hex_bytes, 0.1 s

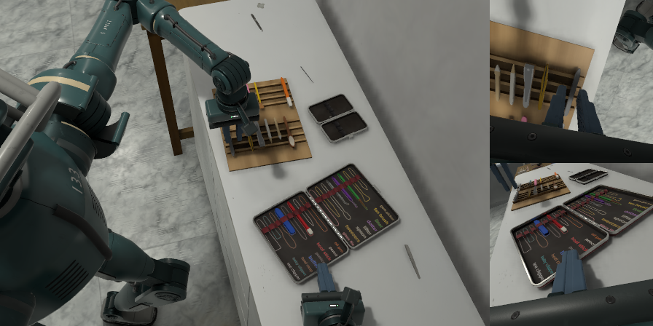R 167 929 321, -4 39 92, 100 -1 5, 0. L -20 900 637, 0 100 0, -97 0 -22, 17. Base. Camera 1747, 1 85 53, 100 -1 0

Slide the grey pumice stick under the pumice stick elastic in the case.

800800800800800800FF67D1819845800800800D90800800800
